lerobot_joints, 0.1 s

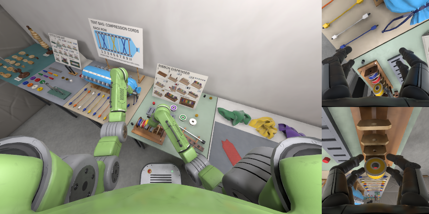R joints -32 -15 37 87 48 -109 -88, 419 80 102, 15 35 -92, -92 38 0, 51, tips 18 -33 146, 18 33 146, -18 34 147, -18 -34 146. L joints 4 9 47 54 127 135 -108, 585 245 169, 7 5 -100, 60 -80 0, 110, tips 18 63 147, 18 -63 147, -18 -62 147, -18 63 147. Torso joints 810. Base. Head 0 57. Camera 103 1 823, 54 0 -84, 0 -100 0
{"right_j1.pos": -32.3, "right_j2.pos": -14.9, "right_j3.pos": 36.6, "right_j4.pos": 87.1, "right_j5.pos": 47.7, "right_j6.pos": -109.3, "right_j7.pos": -87.9, "right_grip.pos": 40, "right_thumb_x.pos": 18.4, "right_thumb_y.pos": -33.5, "right_thumb_z.pos": 146.4, "right_index_x.pos": 18.4, "right_index_y.pos": 33.2, "right_index_z.pos": 146.4, "right_middle_x.pos": -18.4, "right_middle_y.pos": 33.7, "right_middle_z.pos": 146.7, "right_ring_x.pos": -18.4, "right_ring_y.pos": -33.7, "right_ring_z.pos": 146.2, "left_j1.pos": 3.9, "left_j2.pos": 9.5, "left_j3.pos": 47.1, "left_j4.pos": 54.0, "left_j5.pos": 126.8, "left_j6.pos": 134.7, "left_j7.pos": -107.8, "left_grip.pos": 87, "left_thumb_x.pos": 18.3, "left_thumb_y.pos": 63.2, "left_thumb_z.pos": 146.9, "left_index_x.pos": 18.4, "left_index_y.pos": -62.7, "left_index_z.pos": 146.8, "left_middle_x.pos": -18.4, "left_middle_y.pos": -62.2, "left_middle_z.pos": 146.9, "left_ring_x.pos": -18.4, "left_ring_y.pos": 63.0, "left_ring_z.pos": 147.1, "t1.pos": 810.2, "forward.pos": 0.0, "left.pos": 0.0, "turn_left.pos": 0.0, "pan.pos": 0.1, "tilt.pos": 57.2}

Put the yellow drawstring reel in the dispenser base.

{"right_j1.pos": -32.3, "right_j2.pos": -14.5, "right_j3.pos": 34.6, "right_j4.pos": 86.3, "right_j5.pos": 46.0, "right_j6.pos": -105.9, "right_j7.pos": -90.2, "right_grip.pos": 40, "right_thumb_x.pos": 18.4, "right_thumb_y.pos": -33.7, "right_thumb_z.pos": 146.3, "right_index_x.pos": 18.4, "right_index_y.pos": 33.5, "right_index_z.pos": 146.4, "right_middle_x.pos": -18.4, "right_middle_y.pos": 23.0, "right_middle_z.pos": 144.8, "right_ring_x.pos": -18.4, "right_ring_y.pos": -23.0, "right_ring_z.pos": 143.8, "left_j1.pos": 3.9, "left_j2.pos": 9.5, "left_j3.pos": 47.0, "left_j4.pos": 54.0, "left_j5.pos": 126.9, "left_j6.pos": 134.7, "left_j7.pos": -107.8, "left_grip.pos": 87, "left_thumb_x.pos": 18.3, "left_thumb_y.pos": 63.2, "left_thumb_z.pos": 146.9, "left_index_x.pos": 18.4, "left_index_y.pos": -62.9, "left_index_z.pos": 146.7, "left_middle_x.pos": -18.4, "left_middle_y.pos": -61.7, "left_middle_z.pos": 146.8, "left_ring_x.pos": -18.4, "left_ring_y.pos": 63.3, "left_ring_z.pos": 147.0, "t1.pos": 810.2, "forward.pos": 0.0, "left.pos": -0.1, "turn_left.pos": 0.0, "pan.pos": -0.1, "tilt.pos": 57.2}
